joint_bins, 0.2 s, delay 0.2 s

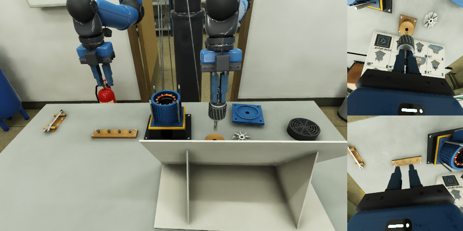R joints 10 5 106 0 -111 -10, 451 -281 201, 0 0 -100, 0 100 0, 23. L joints -18 18 89 -5 -93 17, 579 76 212, 25 0 -97, 0 100 0, 11. Torso joints 840. Camera 1042 -4 525, -78 -7 -63, -5 100 -6

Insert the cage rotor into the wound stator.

128 128 128 128 128 128 62 127 130 135 128 119 128 0 128
